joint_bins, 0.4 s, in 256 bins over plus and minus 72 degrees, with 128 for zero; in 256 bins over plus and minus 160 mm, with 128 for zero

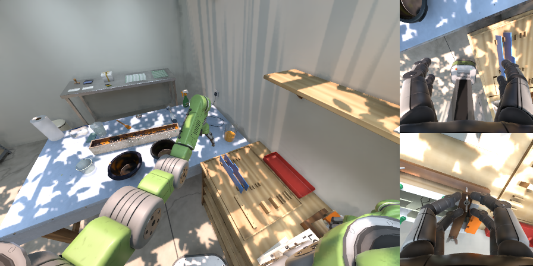R joints 74 -8 51 69 120 148 5, 197 -598 153, 0 0 -100, 76 65 0, 14, tips 18 -15 146, 18 15 146, -18 15 146, -18 -14 146. L joints -23 62 -6 59 115 154 -132, 635 -38 284, 0 0 -100, 0 -100 0, 126, tips 18 74 147, 18 -74 147, -18 -74 147, -18 74 147. Torso joints 847. Base. Camera 117 -8 849, 73 -4 -68, -6 -100 0

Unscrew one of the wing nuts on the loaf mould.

128 128 128 128 128 128 128 8 128 129 128 128 128 129 128 129 129 128 128 129 128 128 128 128 128 128 128 255 128 128 128 128 128 128 128 128 128 128 128 128 128 128 128 128
